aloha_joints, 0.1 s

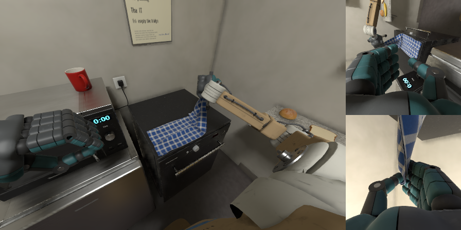R joints 9 60 121 0 -82 -28, 565 -580 261, 71 -64 -31, 66 75 -4, 0, tips 0 -12 180, 43 7 184, 14 7 184, -14 7 184, -43 7 184. L joints 32 34 133 94 -90 -12, 391 47 310, 8 -85 -52, -10 51 -86, 26, tips 0 27 180, 43 -24 183, 14 -24 183, -14 -24 183, -43 -24 183. Torso joints 516. Head -31 39. Camera 96 -47 575, 66 -40 -63, -52 -85 0
[0.564, 0.597, 2.313, 1.637, -1.577, -0.206, 0.17, 0.000, 0.027, 0.180, 0.043, -0.024, 0.183, 0.014, -0.024, 0.183, -0.014, -0.024, 0.183, -0.043, -0.024, 0.183, 0.153, 1.043, 2.117, 0.003, -1.433, -0.495, 0.00, 0.000, -0.012, 0.180, 0.043, 0.007, 0.184, 0.014, 0.007, 0.184, -0.014, 0.007, 0.184, -0.043, 0.007, 0.184, 0.516, -0.549, 0.681]

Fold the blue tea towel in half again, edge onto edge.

[0.564, 0.598, 2.313, 1.638, -1.576, -0.207, 0.17, 0.000, 0.028, 0.180, 0.043, -0.024, 0.183, 0.014, -0.025, 0.183, -0.014, -0.025, 0.183, -0.043, -0.024, 0.183, 0.139, 1.047, 2.100, -0.004, -1.423, -0.466, 0.00, 0.000, 0.011, 0.168, 0.043, -0.003, 0.179, 0.014, -0.003, 0.179, -0.014, -0.003, 0.179, -0.043, -0.003, 0.179, 0.516, -0.548, 0.681]
